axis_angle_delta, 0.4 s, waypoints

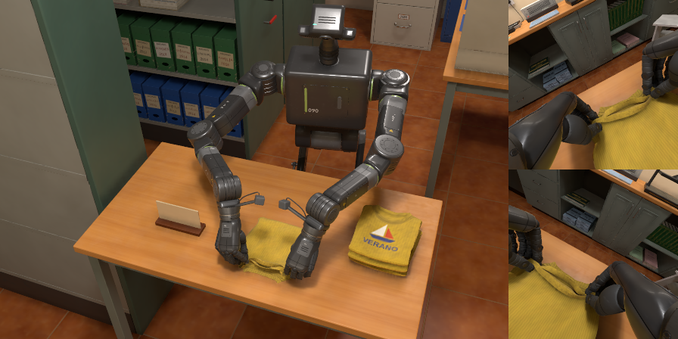R 682 -164 30, -13 28 -95, 98 -11 -16, 0, tips 16 39 124, 22 51 126, 2 48 125, -12 47 121, -28 49 110. L 699 -23 29, -21 -23 -95, -97 20 17, 0, tips 20 -42 124, 22 -57 127, 3 -46 125, -12 -47 121, -28 -49 110. Base. Camera 1717 157 1260, -75 -20 -64, -22 98 -5

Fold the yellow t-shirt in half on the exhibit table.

right position: 0.5 0.5 0.1; gripper: 0.1; thumb: 0.6 4.3 -2.7; index: -0.5 -2.8 -1.5; middle: 0.3 -1.1 -0.6; ring: 0.0 0.0 0.0; little: 0.0 0.0 0.0
left position: 0.5 0.0 0.1; thumb: 0.2 -4.0 -2.6; index: -0.4 3.1 -1.5; middle: 0.2 1.0 -0.6; ring: 0.0 0.0 0.0; little: 0.0 0.0 0.0
